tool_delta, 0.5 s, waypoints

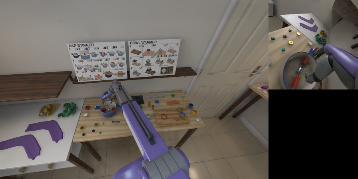R -257 758 618, 0 100 0, -100 0 -10, 58, tips 15 11 122, 24 85 123, 7 83 123, -8 32 78, -18 32 70. Base. Camera 892, 0 69 73, 100 0 0

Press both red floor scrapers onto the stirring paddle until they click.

R501511500500501541473t500512500i500485500m500485500r500500500l500500501 B501500500
